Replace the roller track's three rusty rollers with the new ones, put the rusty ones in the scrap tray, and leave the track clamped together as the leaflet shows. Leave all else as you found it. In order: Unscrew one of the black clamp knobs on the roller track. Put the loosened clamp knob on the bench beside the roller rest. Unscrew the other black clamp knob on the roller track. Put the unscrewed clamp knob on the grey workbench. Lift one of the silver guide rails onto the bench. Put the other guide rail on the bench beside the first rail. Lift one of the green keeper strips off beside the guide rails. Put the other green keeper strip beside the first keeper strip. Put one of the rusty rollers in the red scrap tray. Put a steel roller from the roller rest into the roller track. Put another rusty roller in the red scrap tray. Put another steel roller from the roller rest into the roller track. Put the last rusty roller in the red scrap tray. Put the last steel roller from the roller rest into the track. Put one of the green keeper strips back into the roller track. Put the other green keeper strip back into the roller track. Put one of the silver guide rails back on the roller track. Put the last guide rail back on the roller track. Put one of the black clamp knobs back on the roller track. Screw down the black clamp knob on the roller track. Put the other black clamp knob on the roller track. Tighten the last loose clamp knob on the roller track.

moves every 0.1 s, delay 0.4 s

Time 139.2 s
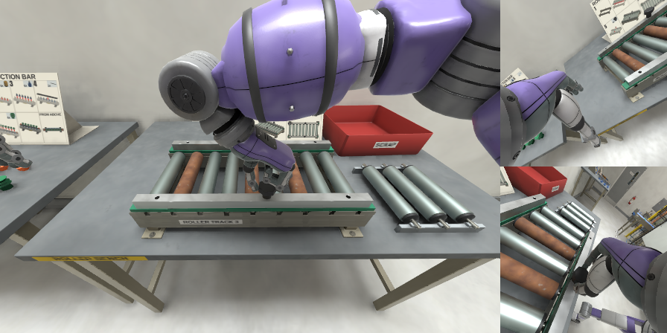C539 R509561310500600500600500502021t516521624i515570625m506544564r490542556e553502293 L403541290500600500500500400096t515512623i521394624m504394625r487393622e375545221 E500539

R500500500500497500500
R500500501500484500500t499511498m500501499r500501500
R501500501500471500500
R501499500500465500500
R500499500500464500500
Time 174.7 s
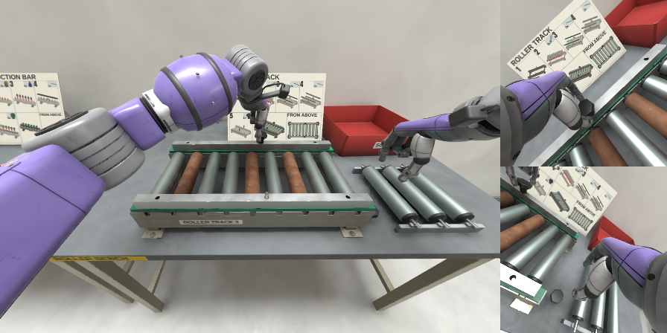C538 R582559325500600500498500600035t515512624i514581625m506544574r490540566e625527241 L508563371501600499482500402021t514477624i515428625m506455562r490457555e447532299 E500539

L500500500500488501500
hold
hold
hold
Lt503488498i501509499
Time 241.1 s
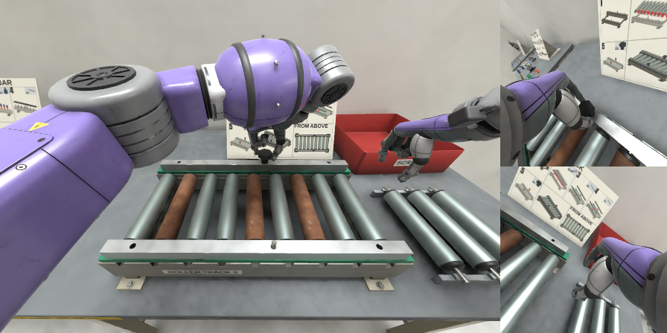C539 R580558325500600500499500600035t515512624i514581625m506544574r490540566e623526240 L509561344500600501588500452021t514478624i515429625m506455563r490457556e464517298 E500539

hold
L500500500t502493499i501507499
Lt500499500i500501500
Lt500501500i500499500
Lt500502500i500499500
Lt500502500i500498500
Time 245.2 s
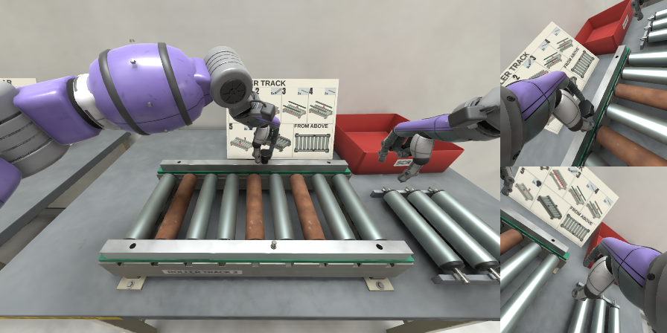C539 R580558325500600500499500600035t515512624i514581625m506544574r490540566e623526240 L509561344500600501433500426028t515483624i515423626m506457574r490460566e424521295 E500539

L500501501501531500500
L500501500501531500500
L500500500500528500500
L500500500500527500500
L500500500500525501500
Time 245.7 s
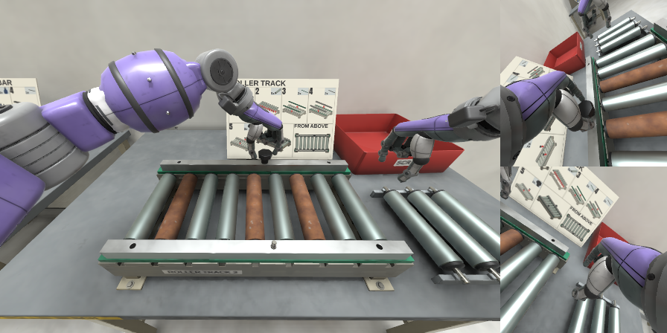C539 R580558325500600500499500600035t515512624i514581625m506544574r490540566e623526240 L509561344501600501403501474028t515483624i515423626m506457574r490460566e426528296 E500539

L500500500500522501500
L500500500501513500500
hold
L499500500500500501500
hold
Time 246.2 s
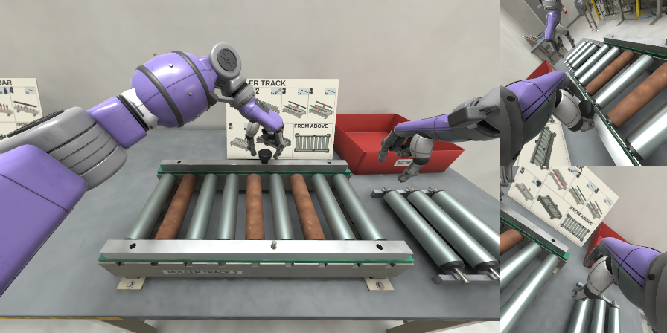C539 R580558325500600500499500600035t515512624i514581625m506544574r490540566e623526240 L509561344501600500403501525028t515483624i515423626m506457574r490460566e438530299 E500539

hold
L500500500500500500500
hold
hold
Lt500496500i500504500
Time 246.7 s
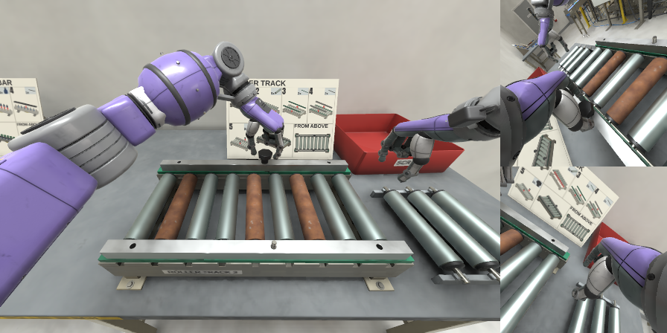C539 R580558325500600500499500600035t515512624i514581625m506544574r490540566e623526240 L509561344501600501405500532028t515483624i515423626m506457574r490460566e442530300 E500539

Lt500495500i500506500
Lt500495500
Lt500495500
Lt500496500i500501500
Lt500498499i500505499
Lt501494498i501509498m500500499r500500498
Lt501489498i501514497m500500497r500500497
Lt501489498
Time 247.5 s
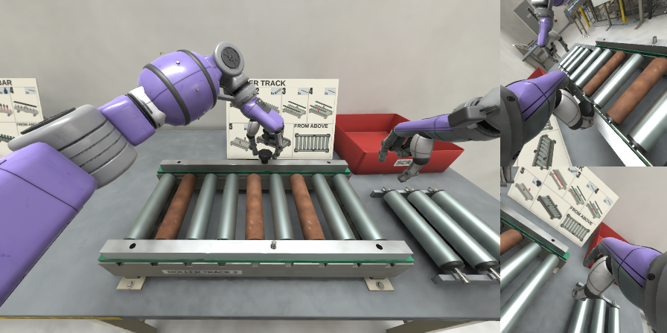C539 R580558325500600500499500600035t515512624i514581625m506544574r490540566e623526240 L509561344501600501405501532022t515478625i515427626m506457574r490460566e442530300 E500539

Lm500500497r500500497
Lm500500497r500500497
Lm500500497
Lm500500497r500500497
hold
Lm500500497r500499497
hold
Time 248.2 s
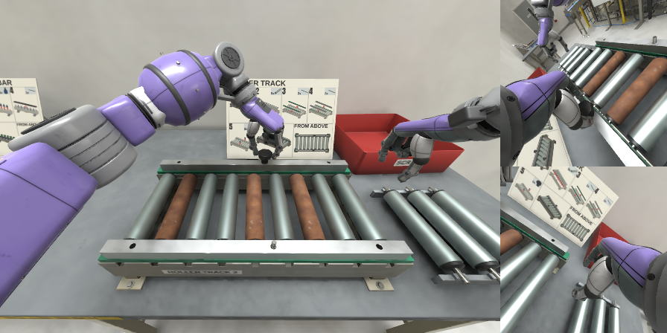C539 R580558325500600500499500600035t515512624i514581625m506544574r490540566e623526240 L509561344501600501405501532020t515477624i515428625m506457570r490460562e442530300 E500539

hold
Lm500499498r500499499
hold
hold
Lm500499499r500499499
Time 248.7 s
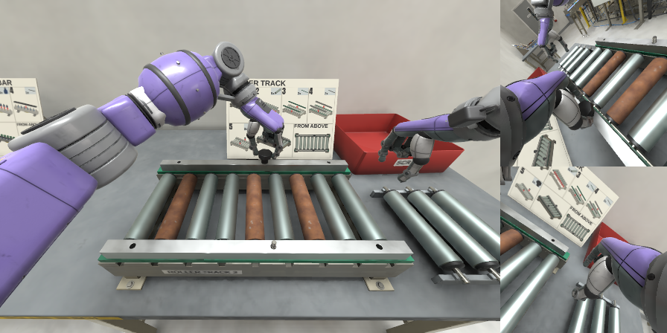C539 R580558325500600500499500600035t515512624i514581625m506544574r490540566e623526240 L509561344501600501405500532020t515477624i515428625m506457565r490459557e442530300 E500539

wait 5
L500500500500498500500
L500500500500488500500
L499500501500478500500
L499500500500475500500
L500500500500475499500
L499500501500471499500
L500500500500466500500
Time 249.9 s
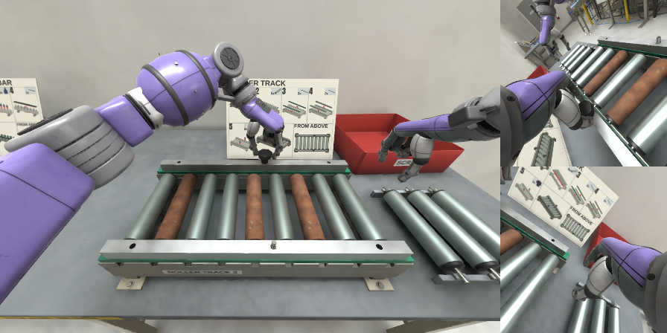C539 R580558325500600500499500600035t515512624i514581625m506544574r490540566e623526240 L509561344500600501403500525021t515478624i515428625m506455563r490457556e439530300 E500539

L500500500500464500500
L500500500500463499500
L500500500500461499500
L500500500500461500500
L500500500500461500500
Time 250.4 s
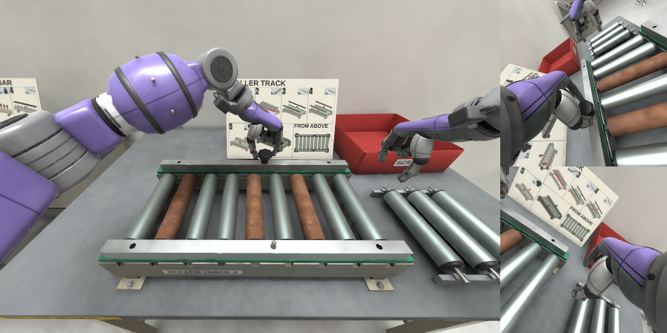C539 R580558325500600500499500600035t515512624i514581625m506544574r490540566e623526240 L509561344500600501404500472021t515477624i515428625m506455563r490457556e427530297 E500539

L500500500500461499500
L500500500500460499500
L500500501499461500500
L500500501499460500500
L500500500500460500500
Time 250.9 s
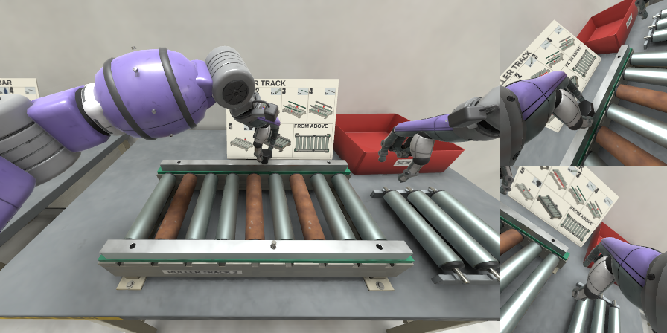C539 R580558325500600500499500600035t515512624i514581625m506544574r490540566e623526240 L509561344500600501446501416021t515477624i515428625m506455563r490457556e426525296 E500539

L501500500500460500500
L501500500500462500500
L501501500500463500500
L500501500500465500500
L500500500500468501500
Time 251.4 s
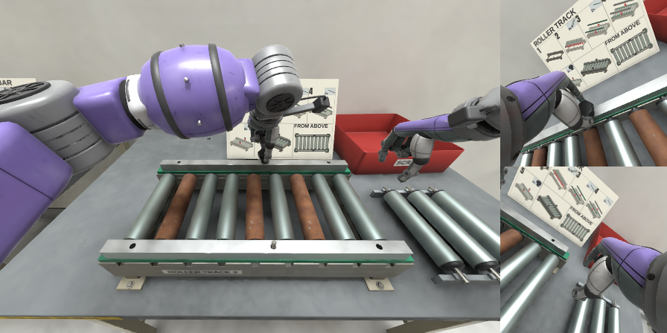C539 R580558325500600500499500600035t515512624i514581625m506544574r490540566e623526240 L509561344501600500518500402021t515478624i515429625m506455563r490457556e440522299 E500539

L500500500500473501500
L500500500500474500500
L500500500500474500500
L500500500500481500500
L500500500500491500500
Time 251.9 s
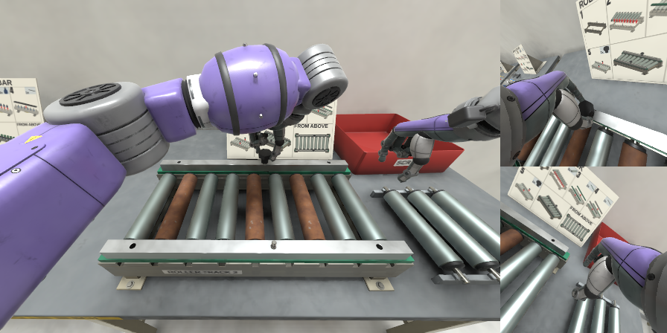C539 R580558325500600500499500600035t515512624i514581625m506544574r490540566e623526240 L509561344500600501576500435021t514478624i515429625m506455563r490457556e459522299 E500539

hold
hold
L500500500500500500500
hold
L500499500
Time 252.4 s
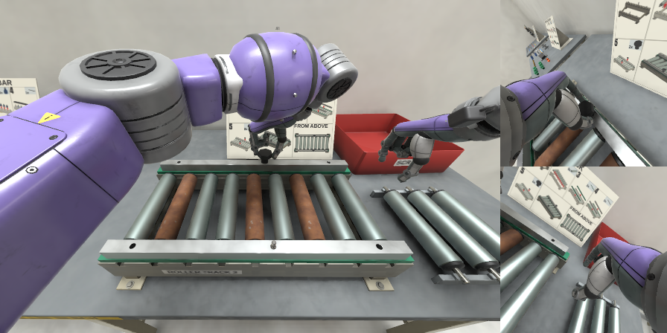C539 R580558325500600500499500600035t515512624i514581625m506544574r490540566e623526240 L509561344500600501595500468021t514478624i515429625m506455563r490457556e469514296 E500539

Le500495499
Re500500500
R500500500
hold
hold
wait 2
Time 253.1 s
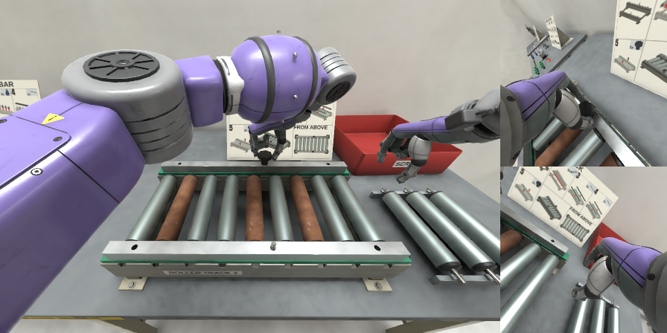C539 R580561325500600500500500600035t515512624i514581625m506544574r490540566e622528239 L509564344500600501595500468021t514478624i514429625m506455563r490457556e470517296 E500539

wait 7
L500500500
hold
hold
hold
hold
Lt501492499i501508499
Lt500498500i500502500
Lt500501500i500499500
Lt500501500i500499500
Lt500502500i500498500
Lt500502500i500498500
Lt500503500i500497500
Li500497500m500501503r500501502
Lt501501500m500501507r500501505
Lm500502508r500501506
Li501500500m500501507r500501506
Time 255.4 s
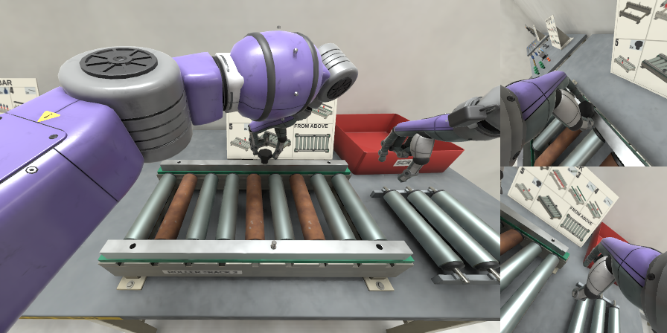C539 R580558325500600500499500600035t515512624i514581625m506544574r490540566e623526240 L509561344500600501595500468026t514481624i514426626m506455563r490457556e470514296 E500539

Lm500500505r500501505
Lr500501504
hold
hold
hold
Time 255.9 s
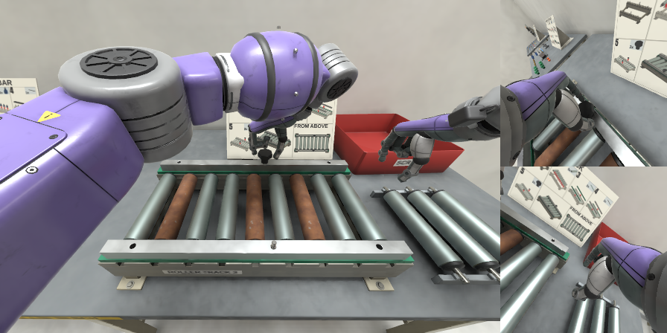C539 R580558325500600500499500600035t515512624i514581625m506544574r490540566e623526240 L509561344500600501595500468027t515483624i515424626m506457572r490459563e470514296 E500539

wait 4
L500500500500502500500
L500500500500512500500
L500500500500521500500
L499500500500524500500
L499500500500525500500
L500500500500528500500
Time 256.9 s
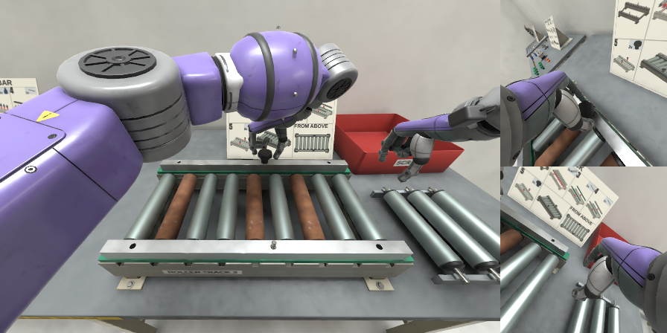C539 R580558325500600500499500600035t515512624i514581625m506544574r490540566e623526240 L509561344500600501594500465028t515483624i515424626m506456574r490460566e469514296 E500539

L500500500500530500500
L500500500500530500500
L499500500500530500500
L499500500500531500500
L500500500500530499500
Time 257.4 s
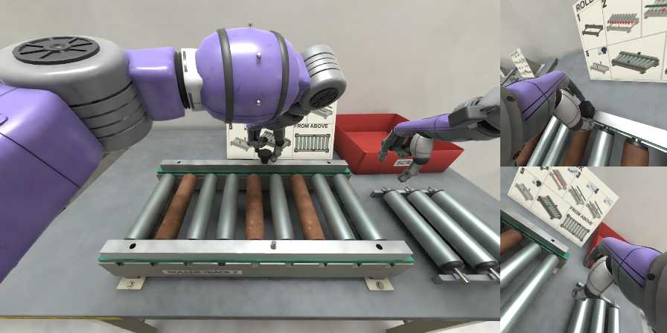C539 R580558325500600500499500600035t515512624i514581625m506544574r490540566e623526240 L509561344500600501566501424028t515483624i515424626m506456574r490460566e456512298 E500539

L500500500500530499500
L500500500500530500500
L500500500500531500500
L500500499500531500500
L500500500500530500500
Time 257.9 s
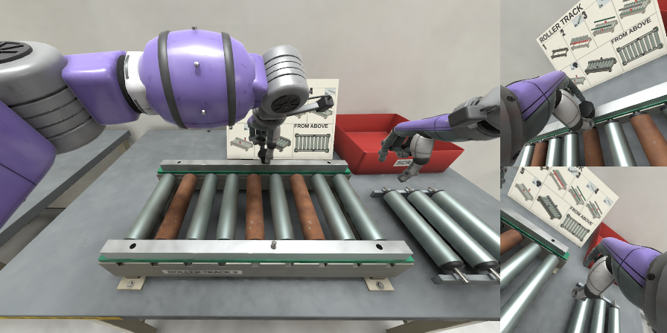C539 R580558325500600500499500600035t515512624i514581625m506544574r490540566e623526240 L509561344500600501514501401028t515483624i515424626m506456574r490460566e441513298 E500539

L500500500500530500500
L499501500499530500500
L499500500500530500500
L499500501500531500500
L500500501500531500500
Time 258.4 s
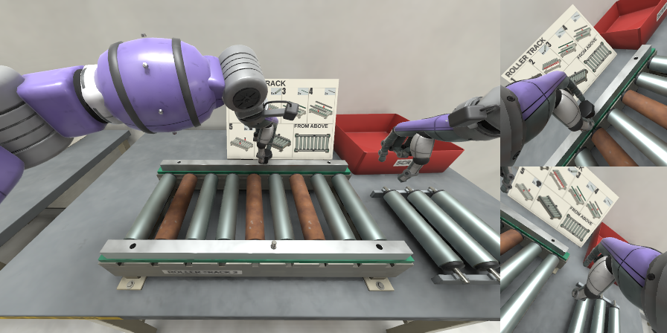C539 R580558325500600500499500600035t515512624i514581625m506544574r490540566e623526240 L509561344500600501457501410028t515483624i515424626m506456574r490460566e428518296 E500539

L500501501500531500500
L500500500500530500500
L500500500500531500500
L500500500500531500500
L500501500500529500500
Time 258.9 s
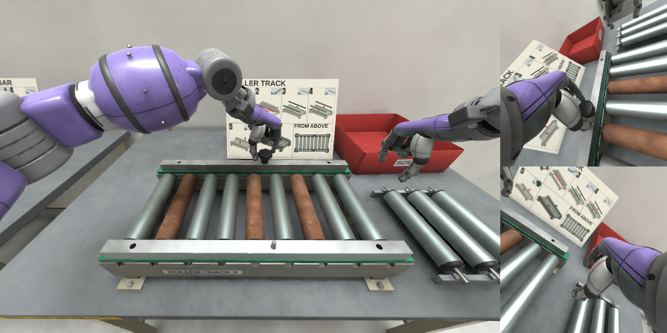C539 R580558325500600500499500600035t515512624i514581625m506544574r490540566e623526240 L509561344501600501415501448028t515483624i515424626m506456574r490460566e424524295 E500539

L500500500501527500500
L500500500501525501500
L500500500500524501500
L501500500500517500500
L501500500500507500500
